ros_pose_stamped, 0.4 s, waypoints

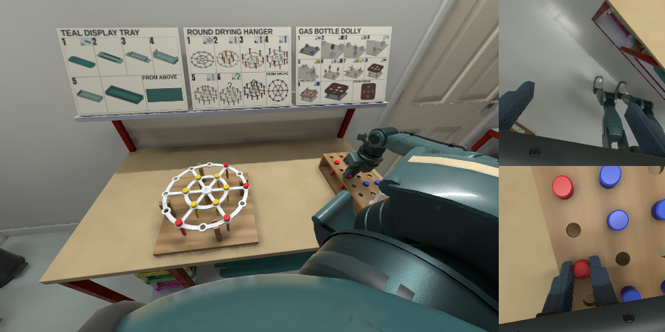R 234 -678 928, 18 -10 -98, -51 -86 0, 20. L 406 398 1162, 0 0 -100, 0 -100 0, 110. Base. Head -37 42. Camera 96 -51 1412, 59 -45 -67, -61 -79 0
right_pose: {position: {x: 0.2343, y: -0.6778, z: 0.9281}, orientation: {x: 0.959, y: -0.263, z: 0.100, w: 0.027}}
right_gripper: {position: 0.0205}
left_pose: {position: {x: 0.4058, y: 0.3980, z: 1.1618}, orientation: {x: -1.000, y: -0.001, z: 0.000, w: 0.000}}
left_gripper: {position: 0.1100}
base: {forward: 0.0000, left: 0.0000, turn_left: 0.000}
head: {pan: -0.653, tilt: 0.728}

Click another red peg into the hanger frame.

right_pose: {position: {x: 0.2371, y: -0.6764, z: 1.0143}, orientation: {x: 0.959, y: -0.263, z: 0.101, w: 0.027}}
right_gripper: {position: 0.0005}
left_pose: {position: {x: 0.4058, y: 0.3981, z: 1.1618}, orientation: {x: -1.000, y: -0.001, z: 0.000, w: 0.000}}
base: {forward: -0.0002, left: -0.0001, turn_left: 0.000}
head: {pan: -0.652, tilt: 0.728}
